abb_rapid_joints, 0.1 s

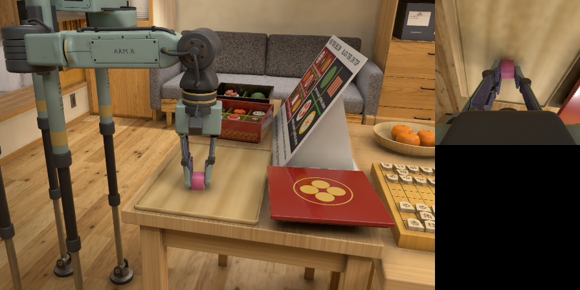R joints 97 95 -86 98 96 -93 -98, 576 -387 791, 0 0 -100, 99 17 0, 24. Torso joints 559. Base. Camera 751 -1067 1133, -18 91 -37, 98 21 2
MoveAbsJ [97.0,95.4,-86.1,98.0,95.9,-93.4,-98.4], vmax, fine, tool0;
g_MoveTo 23.6;
Set_torso [558.8];
Set_base [0.0,0.0,0.0];

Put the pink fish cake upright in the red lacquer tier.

g_MoveTo 21.1;
Set_base [-0.1,0.0,0.0];
